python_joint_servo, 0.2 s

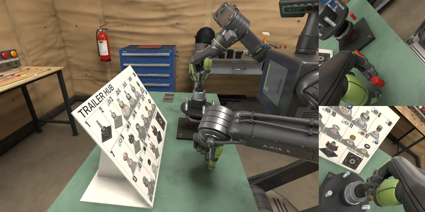R joints 132 4 -96 101 -85 88 -78, 390 76 210, -1 0 -100, 99 -12 -1, 0, tips 15 42 124, 24 50 125, 7 50 125, -10 42 56, -22 42 51. L joints -44 101 38 112 130 -66 -71, 351 307 31, -1 0 -100, -2 100 0, 26, tips 15 -26 124, 23 -67 125, 6 -67 125, -10 -40 66, -21 -39 60. Torso joints 322. Base. Camera 428 748 423, 16 -89 -43, -99 -17 -2
right.servo_j([2.302, 0.068, -1.673, 1.763, -1.483, 1.530, -1.357])
right.gripper.move(0.000)
right.move_thumb(0.015, 0.042, 0.124)
right.move_index(0.024, 0.050, 0.125)
right.move_middle(0.007, 0.050, 0.125)
right.move_ring(-0.010, 0.042, 0.056)
right.move_little(-0.022, 0.042, 0.051)
left.servo_j([-0.765, 1.757, 0.667, 1.950, 2.266, -1.156, -1.231])
left.gripper.move(0.026)
left.move_thumb(0.015, -0.026, 0.124)
left.move_index(0.023, -0.067, 0.125)
left.move_middle(0.006, -0.067, 0.125)
left.move_ring(-0.010, -0.040, 0.066)
left.move_little(-0.021, -0.039, 0.060)
torso.move(0.322)
base.move(0.000, 0.000, 0.000)

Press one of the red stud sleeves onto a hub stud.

right.servo_j([2.306, 0.175, -1.686, 1.909, -1.490, 1.540, -1.304])
right.gripper.move(0.017)
right.move_thumb(0.015, 0.027, 0.124)
right.move_index(0.024, 0.065, 0.125)
right.move_middle(0.006, 0.064, 0.125)
right.move_ring(-0.010, 0.041, 0.062)
right.move_little(-0.021, 0.040, 0.056)
left.servo_j([-0.764, 1.759, 0.667, 1.952, 2.266, -1.154, -1.228])
